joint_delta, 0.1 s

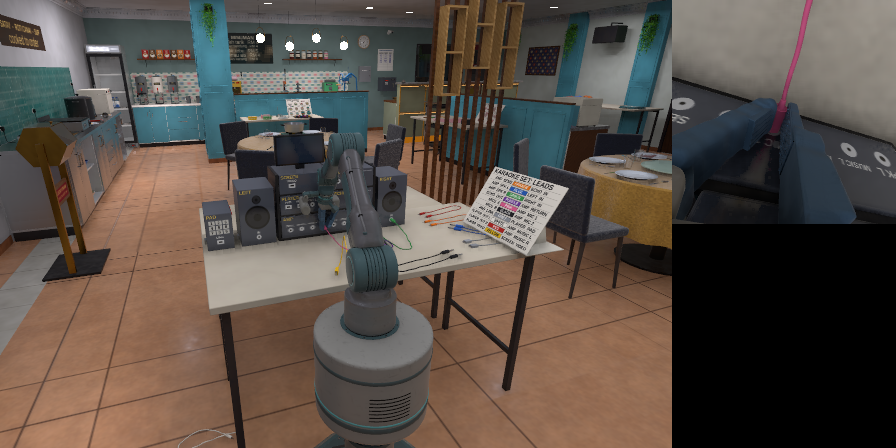R joints 0 42 82 3 44 -10, 724 4 853, 23 3 -97, -14 99 0, 10. Torso joints 65. Base. Camera -931 313 1511, 91 -20 -36, -22 -98 -1

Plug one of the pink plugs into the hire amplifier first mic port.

R500494510500492500490 B500500500
